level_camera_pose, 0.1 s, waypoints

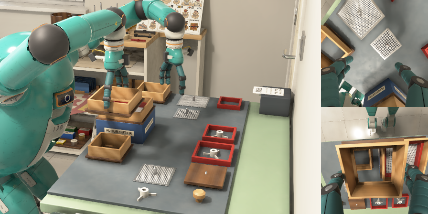R -132 510 1337, 0 100 0, 26 0 97, 126, tips 0 -75 145, 12 68 146, -12 68 146. L 56 572 1608, 1 100 1, 50 0 -87, 100, tips 0 57 147, 12 -56 147, -12 -65 146. Base. Camera 688, 0 38 93, 100 -1 0
R467627584500600500526500597126t500500500i500500500m500500500 L514643652501600501550500413100t500500500i500500500m500500500 B500500500

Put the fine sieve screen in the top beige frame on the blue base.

R473628605500600500525500597112t500528507i500479503m500477503 L529651671501600502549501413100
